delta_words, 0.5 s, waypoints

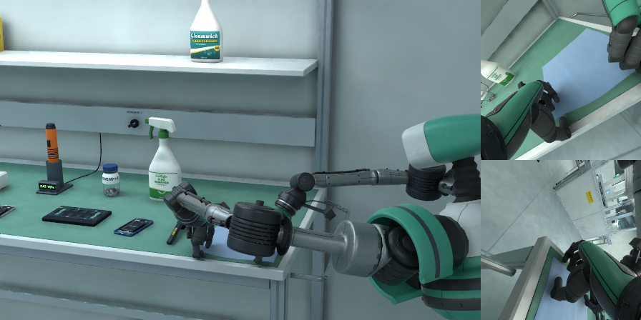R 50 674 1445, -37 91 17, -44 -1 -90, 20, tips 16 22 107, 17 71 108, 6 44 74, -10 40 66, -21 39 60. L -98 677 1491, 0 100 4, -30 3 -95, 20, tips 16 -22 106, 17 -71 107, 6 -44 74, -10 -40 66, -21 -39 60. Camera 1493, 0 27 96, 100 0 0

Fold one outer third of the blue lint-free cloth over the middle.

R left 1 down 3 tipaway 0 close 8t501505500i500495500m500500500r500500500l500500500 L down 3 tipaway 0 close 7t501495501i501507500m500500500r500500500l500500500
